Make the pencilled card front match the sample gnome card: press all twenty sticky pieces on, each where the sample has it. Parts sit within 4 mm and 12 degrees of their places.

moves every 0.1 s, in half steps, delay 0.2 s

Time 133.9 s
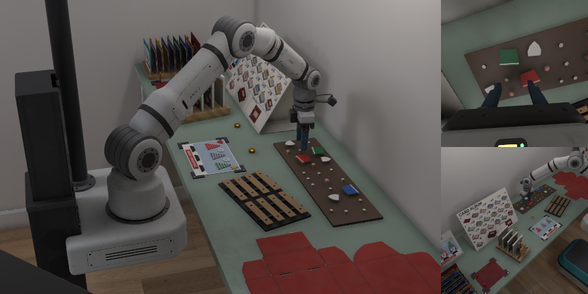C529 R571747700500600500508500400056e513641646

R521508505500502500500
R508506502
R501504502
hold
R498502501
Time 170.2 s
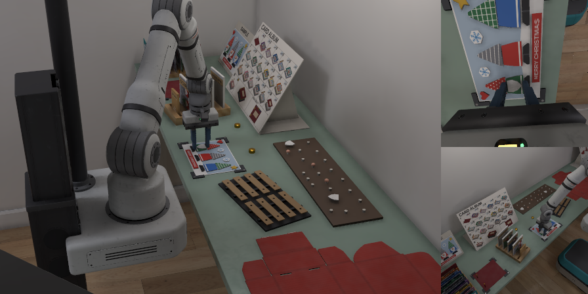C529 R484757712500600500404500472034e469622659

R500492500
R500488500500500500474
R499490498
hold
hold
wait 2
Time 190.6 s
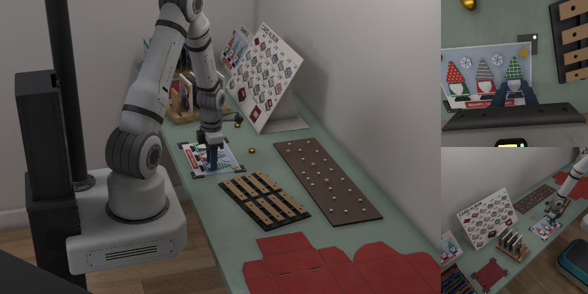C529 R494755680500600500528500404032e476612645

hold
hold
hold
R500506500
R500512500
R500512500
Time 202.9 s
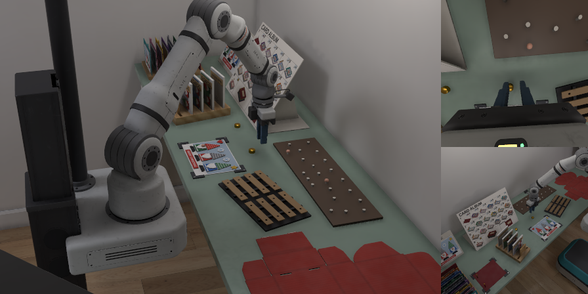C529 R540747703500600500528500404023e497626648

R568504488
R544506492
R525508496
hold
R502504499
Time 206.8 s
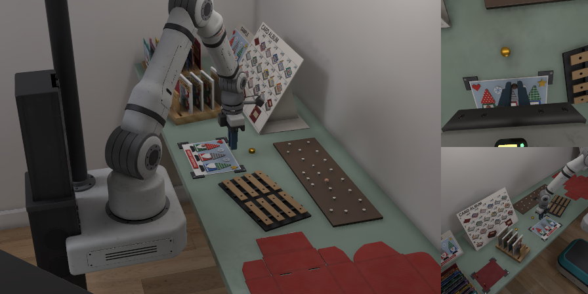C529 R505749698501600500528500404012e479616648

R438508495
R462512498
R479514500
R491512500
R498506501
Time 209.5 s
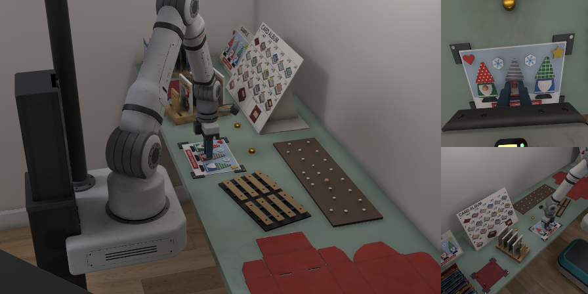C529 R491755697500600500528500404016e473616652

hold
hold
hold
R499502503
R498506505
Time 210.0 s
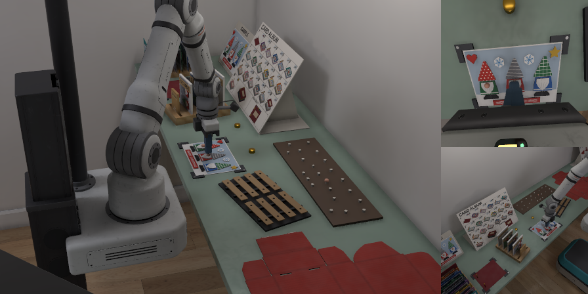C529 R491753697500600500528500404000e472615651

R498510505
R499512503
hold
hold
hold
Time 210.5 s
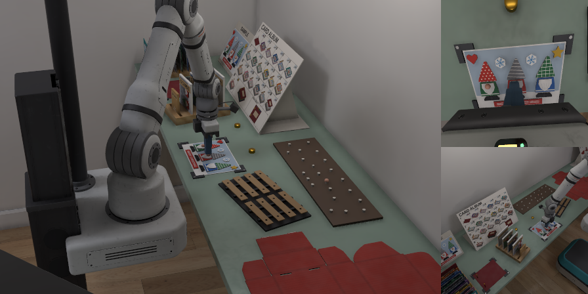C529 R491754698500600500528500404000e473616652

R499496498
R501484497500500500523
R514470492
R531462485
R555470475
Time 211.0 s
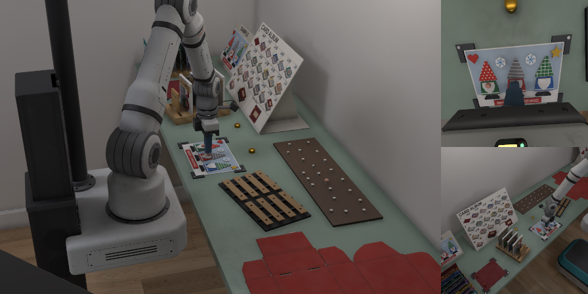C529 R492751697500600500528500404001e472614650

R573480467
R587490459
R597494456
R599498452
R599500452
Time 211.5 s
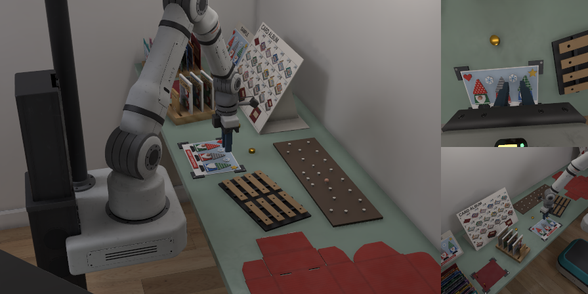C529 R511746688500600500528500404023e482612642

R598500453
R598500453
R599500452
R599500452
R600500454
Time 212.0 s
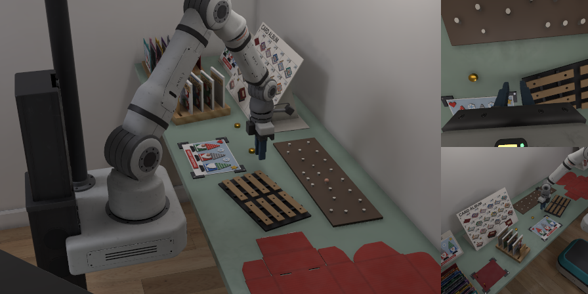C529 R537746676500600500528500404023e496615635

R598500453
R598498453
R598498453
R594498455
R589500458
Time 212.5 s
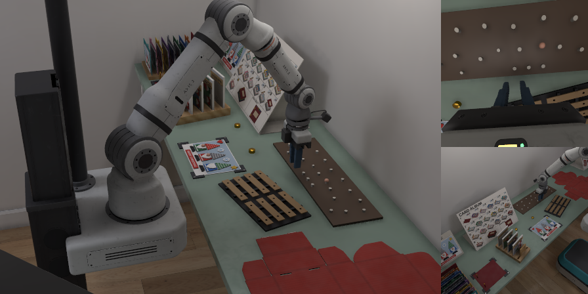C529 R563746664499600500528500404023e509621628

R574502464
R556504474
R534508484
R519508492
R505506497
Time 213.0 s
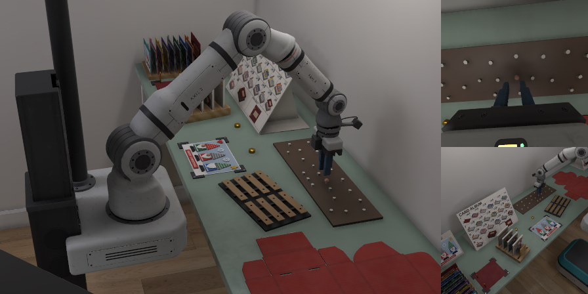C529 R580747656500600500528500404023e518627624

R502504499
hold
R500502500
hold
hold
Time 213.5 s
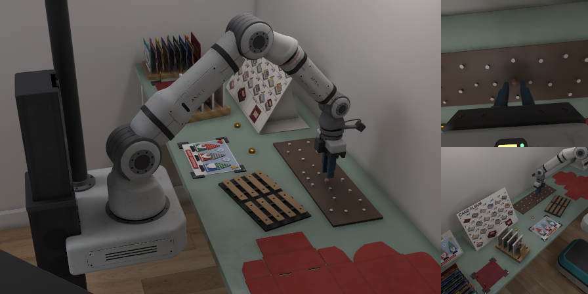C529 R581749655500600500528500404023e519628624

hold
R498510501
R498520501
R498526501
R500524500
R500518500
R500510500
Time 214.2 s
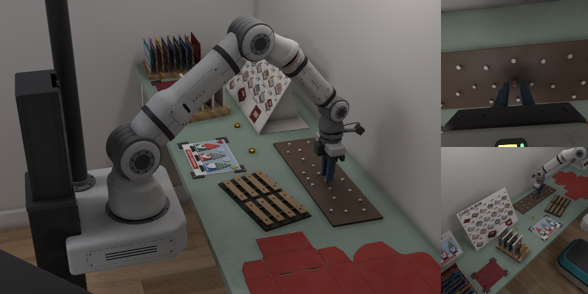C529 R581753656500600500528500404023e520631625

hold
hold
R500498500500500500487
hold
hold
hold
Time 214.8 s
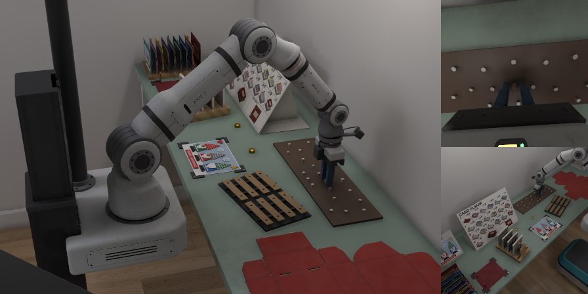C529 R581755656500600500528500404023e521631625

hold
hold
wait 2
R500486500
R496474500
R483474502
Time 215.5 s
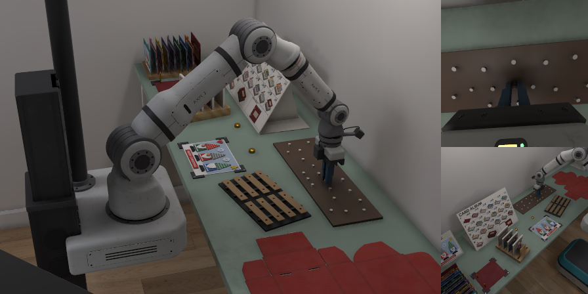C529 R581754656500600500528500404012e521631625

R466482509
R443490517
R422492524
R406496529
R398500531
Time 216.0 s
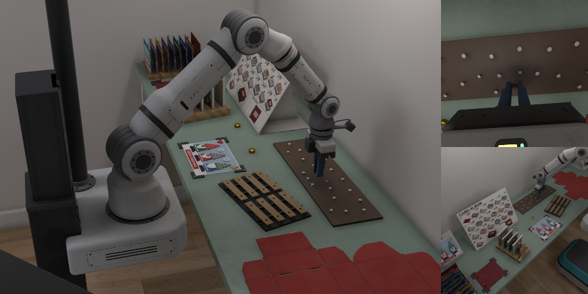C529 R570749659500600500528500404012e513624626

R394500531
R394500531
R394500531
R395500533
R395500533
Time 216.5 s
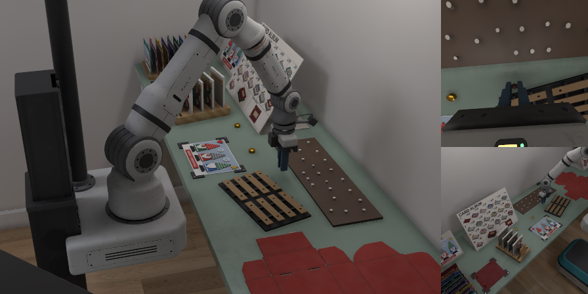C529 R542749667500600500528500404012e500615631

R394500531
R394500531
R395500533
R396500532
R403500528
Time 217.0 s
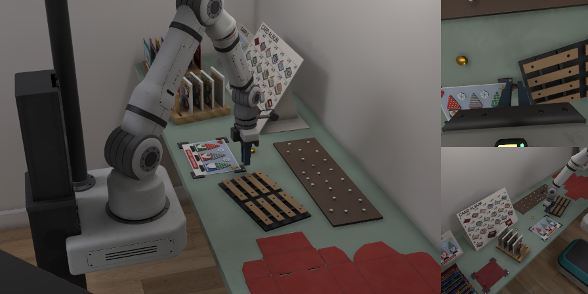C529 R515749675501600500528500404012e485610637

R421502523
R440508519
R463512511
R481514506
R493510504
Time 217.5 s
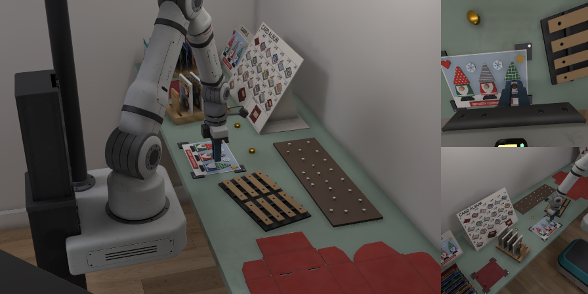C529 R496751681501600500528499404012e476610642

R498506501
R500504500
hold
hold
hold
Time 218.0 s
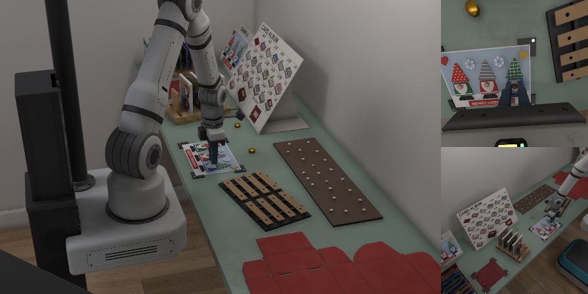C529 R495753681500600500528500404012e476611643

R500506500
R499512498
R499514498
R500512500
R500508500
R500504500500500500504
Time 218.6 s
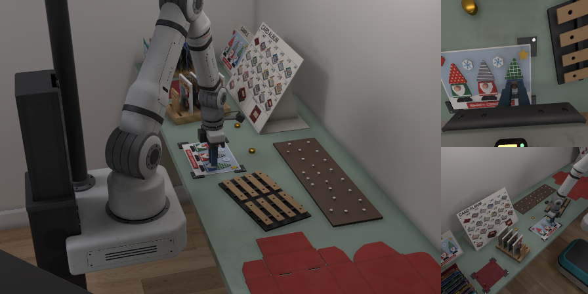C529 R495755681500600500528500404012e477612645

hold
hold
hold
hold
hold
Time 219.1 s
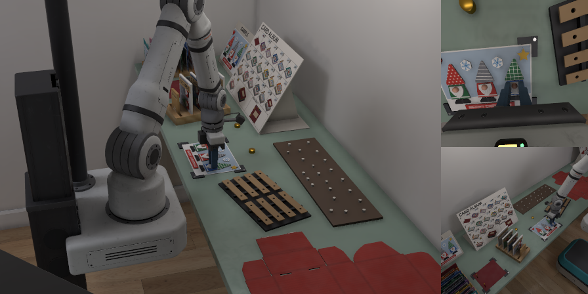C529 R495756681500600500528500404016e477613645

R500488500
R500480500500500500484
R500482500
hold
hold
hold
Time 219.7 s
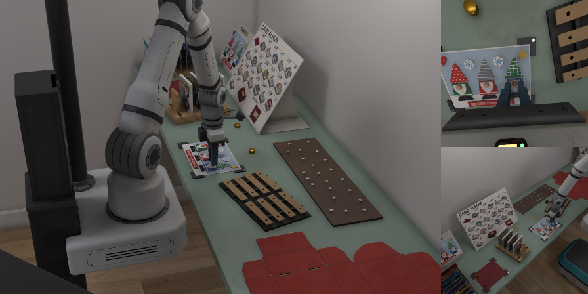C529 R495753681500600500528500404007e476611643

hold
hold
R499504503
R497506506
R498510505
R499510503
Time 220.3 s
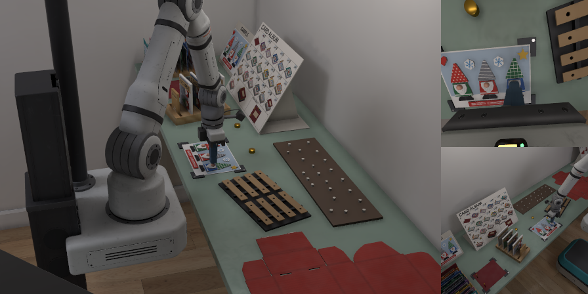C529 R495753681500600500528500404000e476611644

R500508500
hold
hold
hold
R500494500
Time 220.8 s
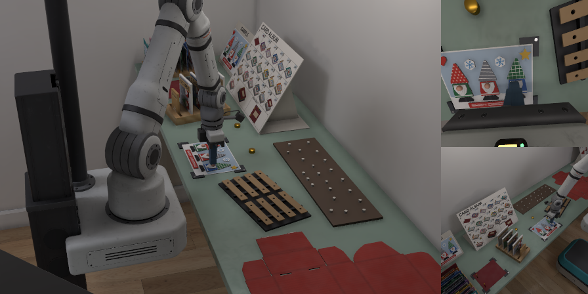C529 R495754682500600500528500404000e476612645

R500478500500500500540
R501452506500500500540
R500432513500500500540
R502418529500500500540
R502410538500500500540
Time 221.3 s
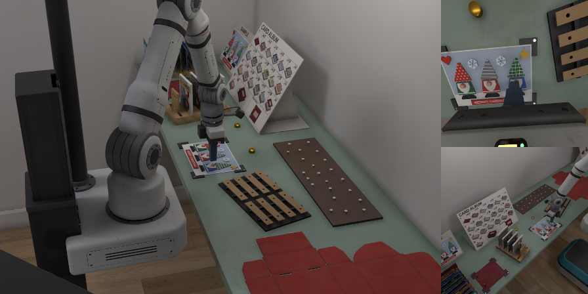C529 R495748683500600500528500404006e473607639

R503404546500500500540
R504404548500500500540
R505418543500500500540
R503434535501500502534
R503454526
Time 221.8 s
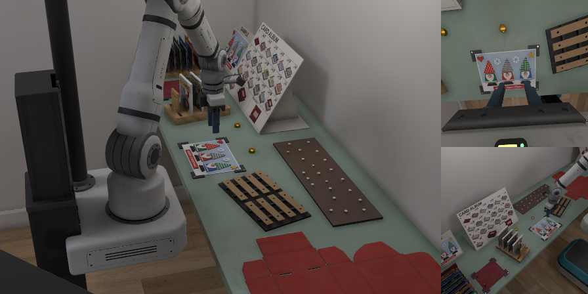C529 R496724694501600500527500404051e467601631

R502472517
R500488509
R499496503
hold
hold
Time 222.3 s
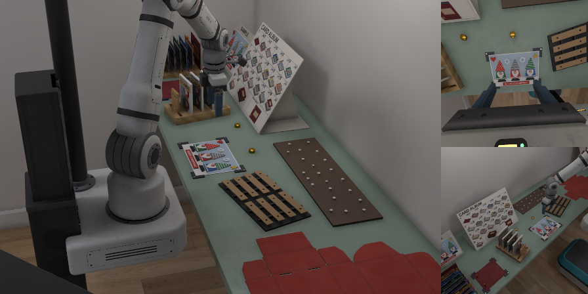C529 R496715699500600500527500404080e466600630

hold
hold
hold
hold
hold
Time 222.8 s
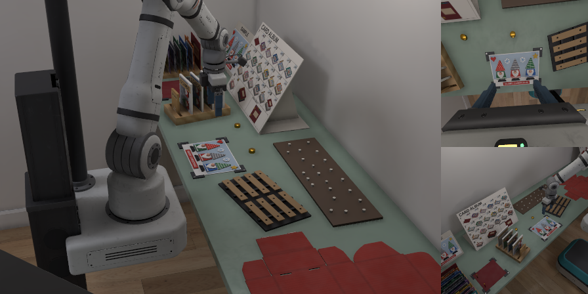C529 R496715698500600500527500404080e466600630

hold
hold
hold
hold
hold
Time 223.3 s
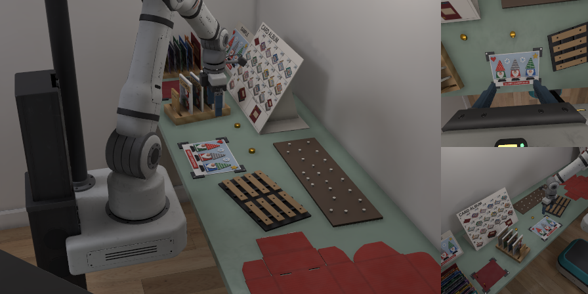C529 R496715698500600500527500404080e466600630

done
